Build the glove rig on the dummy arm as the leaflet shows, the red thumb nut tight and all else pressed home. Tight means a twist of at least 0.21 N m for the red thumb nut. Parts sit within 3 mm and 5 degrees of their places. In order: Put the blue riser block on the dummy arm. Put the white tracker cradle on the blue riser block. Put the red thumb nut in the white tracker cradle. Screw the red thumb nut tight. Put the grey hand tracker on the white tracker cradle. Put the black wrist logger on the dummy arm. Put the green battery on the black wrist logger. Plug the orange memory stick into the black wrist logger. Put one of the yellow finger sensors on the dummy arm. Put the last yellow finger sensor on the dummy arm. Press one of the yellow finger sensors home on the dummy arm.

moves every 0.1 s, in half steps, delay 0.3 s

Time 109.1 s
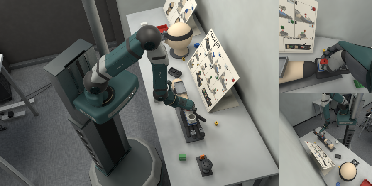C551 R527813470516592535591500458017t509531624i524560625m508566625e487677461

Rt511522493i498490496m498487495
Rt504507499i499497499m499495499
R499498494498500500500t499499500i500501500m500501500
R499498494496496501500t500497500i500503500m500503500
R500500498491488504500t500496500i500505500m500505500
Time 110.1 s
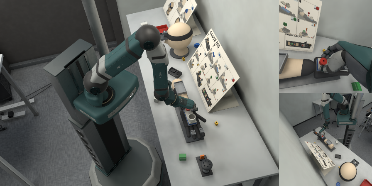C551 R527813470508596525596499471034t510523624i525570626m508573626e486676461

R494500510446424490500
R492502510448428482500m500499500
R492504508456436478500t501500500
R495504505472460484500
hold
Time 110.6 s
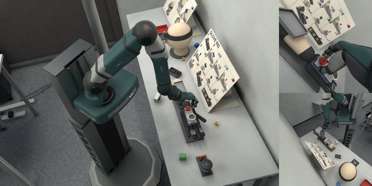C551 R526813470509597480592500539039t514520624i524573625m506574626e483673464

hold
hold
R500500500502502500500t500504500i500495500m500494500
R500500500502504501500
R500500498t500504500i500494500m500494500
R500500498502504501500t500504501i500499500m500494500
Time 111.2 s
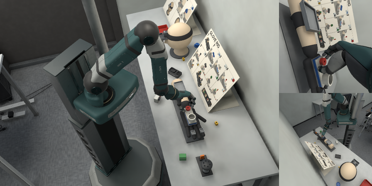C551 R526813471524591467581500559038t515520624i524573626m506573626e485675467

R500500498505506503500t500503500m500494499
R501500496508512506500t500504500m500494499
R504500493519528512500t500505500m500499500
R506498492530544515500
R508498492539556515500t500504499i499496499m500496498
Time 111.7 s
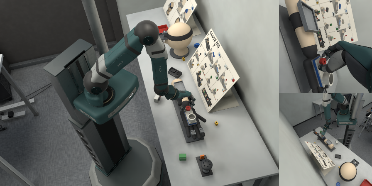C551 R526813471521593469583500556027t515526625i524571626m507565626e484675466

R508498490542560513500t502514496i499491498m499490496
R506498490543562508500t503525490i498487496m499487494
R504498491544562502500t504528489i499488496m499488494
R504500489543562498500t506528489i499490497m499487495
R503500487544560494500t509527490
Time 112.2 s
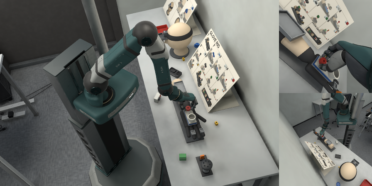C551 R527813470501600495599500515020t513529624i523565625m506562625e484674463

R499500488542556488500t512527490
R499502488538548485500
R500502492524530490500t515526490i497490496
hold
hold
